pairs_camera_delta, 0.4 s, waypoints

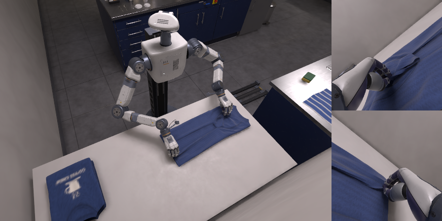R 68 289 1215, 18 82 54, 42 43 -80, 0, tips 15 47 121, 20 57 126, 4 56 125, -12 54 122, -27 56 109. L 460 24 1396, 17 83 54, -40 -44 80, 0, tips 15 -47 121, 25 -56 126, 3 -56 125, -13 -52 121, -28 -55 109. Base. Camera 1183, 0 -59 -81

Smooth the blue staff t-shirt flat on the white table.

R: position x=-1 y=-2 z=+2 rotation rx=+2.7 ry=-1.3 rz=+1.0 grip=+20 thumb thumb_x=+1 thumb_y=-18 thumb_z=+3 index index_x=+1 index_y=+6 index_z=-1 middle middle_x=+0 middle_y=+8 middle_z=+0 ring ring_x=+0 ring_y=+10 ring_z=+0 little little_x=+0 little_y=+11 little_z=+0 | L: position x=-1 y=-2 z=+2 rotation rx=+2.6 ry=-0.9 rz=+0.8 grip=+20 thumb thumb_x=+1 thumb_y=+18 thumb_z=+3 index index_x=-4 index_y=-8 index_z=+0 middle middle_x=+1 middle_y=-8 middle_z=+0 ring ring_x=+0 ring_y=-12 ring_z=+0 little little_x=+0 little_y=-12 little_z=+0 | base forward=+0 left=+0 turn_left=+0.0
